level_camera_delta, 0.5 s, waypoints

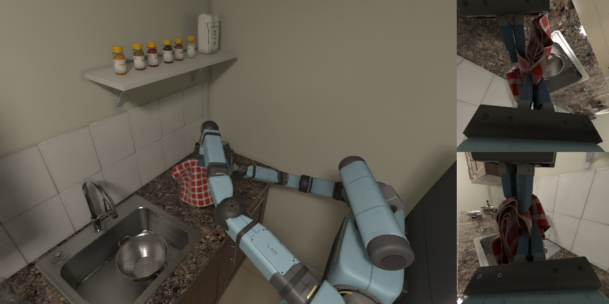R -56 707 936, -93 -23 -30, -25 -23 94, 2. L -82 654 902, -17 98 -5, 5 -4 -100, 7. Camera 1921, 3 54 84, 100 -6 0

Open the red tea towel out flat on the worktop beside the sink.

R500500500500500500499 L500500500500500500543
